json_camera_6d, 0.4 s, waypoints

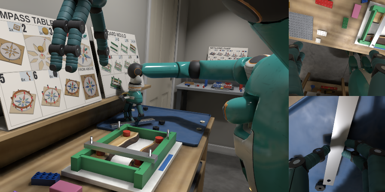R -51 117 1097, -5 98 19, -70 -17 69, 23, tips 0 -21 144, 12 22 146, -12 16 146. L -94 -61 389, -5 98 19, 20 -18 96, 126, tips 0 75 145, 12 -74 147, -12 -74 147. Base. Camera 1218, 5 -98 -19
{"right": {"position": [-0.051, 0.117, 1.097], "rotation": [-0.711, 0.101, -0.696, -0.702, -0.170, 0.692], "gripper": 0.023, "thumb": [0.000, -0.021, 0.144], "index": [0.012, 0.022, 0.146], "middle": [-0.012, 0.016, 0.146]}, "left": {"position": [-0.094, -0.061, 0.389], "rotation": [-0.978, -0.088, 0.189, 0.202, -0.176, 0.963], "gripper": 0.126, "thumb": [0.000, 0.075, 0.145], "index": [0.012, -0.074, 0.147], "middle": [-0.012, -0.074, 0.147]}, "base": [0.000, 0.000, 0.000]}

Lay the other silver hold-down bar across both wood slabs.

{"right": {"position": [-0.030, 0.073, 1.079], "rotation": [-0.594, 0.116, -0.796, -0.803, -0.152, 0.577], "gripper": 0.008, "thumb": [0.000, 0.010, 0.128], "index": [0.012, -0.003, 0.136], "middle": [-0.012, -0.010, 0.133]}, "left": {"position": [-0.094, -0.060, 0.389], "rotation": [-0.978, -0.088, 0.189, 0.202, -0.177, 0.963], "gripper": 0.126, "thumb": [0.000, 0.075, 0.145], "index": [0.012, -0.074, 0.147], "middle": [-0.012, -0.074, 0.147]}, "base": [0.000, 0.000, 0.000]}
